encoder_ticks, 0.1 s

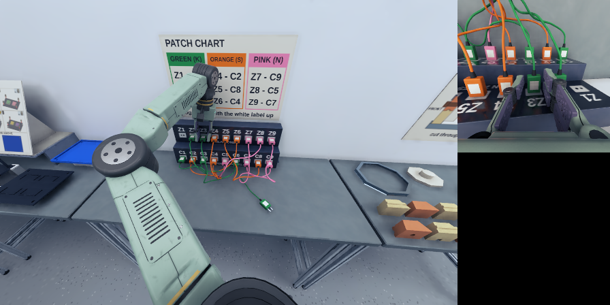R joints -65 106 79 72 85 108 158, 743 301 999, -3 14 -99, -23 96 14, 36. Torso joints 618. Base. Camera 238 26 1360, 75 23 -62, 30 -95 0
1310,3256,2950,2870,3018,3275,3846,36,618,0,0,2048

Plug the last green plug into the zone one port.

1307,3267,2941,2875,3007,3288,3823,36,618,0,0,2048
